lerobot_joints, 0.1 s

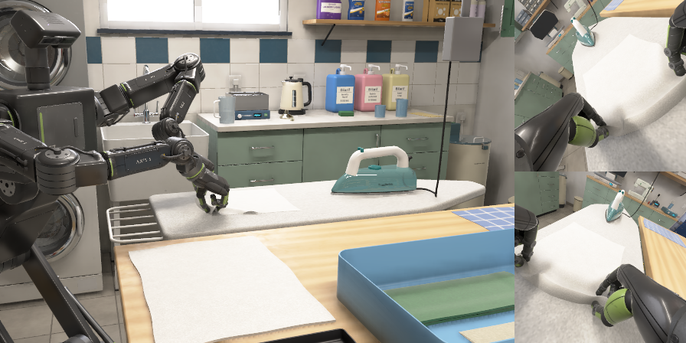R joints 76 9 -80 76 73 -55 27, 519 130 13, -19 19 -96, 72 69 -1, 3, tips 16 33 122, 17 58 122, 6 44 71, -9 40 63, -21 39 57. L joints -56 138 39 133 62 -80 135, 401 260 15, -2 2 -100, -71 -70 -1, 0, tips 15 -37 125, 17 -50 125, 6 -45 63, -10 -43 56, -22 -42 51. Torso joints 377. Camera 1248 -1046 462, -44 87 -24, 89 45 1
{"right_j1.pos": 76.5, "right_j2.pos": 8.7, "right_j3.pos": -80.2, "right_j4.pos": 75.7, "right_j5.pos": 73.5, "right_j6.pos": -54.7, "right_j7.pos": 27.4, "right_grip.pos": 3, "right_thumb_x.pos": 16.5, "right_thumb_y.pos": 33.4, "right_thumb_z.pos": 121.6, "right_index_x.pos": 17.0, "right_index_y.pos": 58.5, "right_index_z.pos": 122.4, "right_middle_x.pos": 6.5, "right_middle_y.pos": 43.7, "right_middle_z.pos": 71.4, "right_ring_x.pos": -9.5, "right_ring_y.pos": 40.0, "right_ring_z.pos": 63.4, "right_little_x.pos": -21.0, "right_little_y.pos": 39.2, "right_little_z.pos": 57.3, "left_j1.pos": -55.9, "left_j2.pos": 137.7, "left_j3.pos": 39.5, "left_j4.pos": 132.8, "left_j5.pos": 62.1, "left_j6.pos": -80.3, "left_j7.pos": 134.9, "left_grip.pos": 0, "left_thumb_x.pos": 15.1, "left_thumb_y.pos": -37.0, "left_thumb_z.pos": 125.1, "left_index_x.pos": 16.7, "left_index_y.pos": -50.5, "left_index_z.pos": 125.3, "left_middle_x.pos": 6.2, "left_middle_y.pos": -44.9, "left_middle_z.pos": 62.9, "left_ring_x.pos": -10.1, "left_ring_y.pos": -43.1, "left_ring_z.pos": 55.9, "left_little_x.pos": -21.9, "left_little_y.pos": -41.7, "left_little_z.pos": 51.0, "t1.pos": 376.7}

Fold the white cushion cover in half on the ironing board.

{"right_j1.pos": 76.5, "right_j2.pos": 8.7, "right_j3.pos": -80.2, "right_j4.pos": 75.7, "right_j5.pos": 73.5, "right_j6.pos": -54.7, "right_j7.pos": 27.3, "right_grip.pos": 26, "right_thumb_x.pos": 14.5, "right_thumb_y.pos": 18.4, "right_thumb_z.pos": 124.6, "right_index_x.pos": 15.1, "right_index_y.pos": 73.7, "right_index_z.pos": 125.9, "right_middle_x.pos": 6.5, "right_middle_y.pos": 43.8, "right_middle_z.pos": 73.2, "right_ring_x.pos": -9.5, "right_ring_y.pos": 40.5, "right_ring_z.pos": 66.1, "right_little_x.pos": -21.4, "right_little_y.pos": 39.3, "right_little_z.pos": 59.2, "left_j1.pos": -56.0, "left_j2.pos": 137.8, "left_j3.pos": 39.4, "left_j4.pos": 132.7, "left_j5.pos": 62.0, "left_j6.pos": -80.3, "left_j7.pos": 135.0, "left_grip.pos": 0, "left_thumb_x.pos": 17.3, "left_thumb_y.pos": -61.2, "left_thumb_z.pos": 115.4, "left_index_x.pos": 21.5, "left_index_y.pos": -27.7, "left_index_z.pos": 114.2, "left_middle_x.pos": 6.2, "left_middle_y.pos": -44.7, "left_middle_z.pos": 62.9, "left_ring_x.pos": -10.2, "left_ring_y.pos": -43.4, "left_ring_z.pos": 55.8, "left_little_x.pos": -21.4, "left_little_y.pos": -41.4, "left_little_z.pos": 51.5, "t1.pos": 376.7}
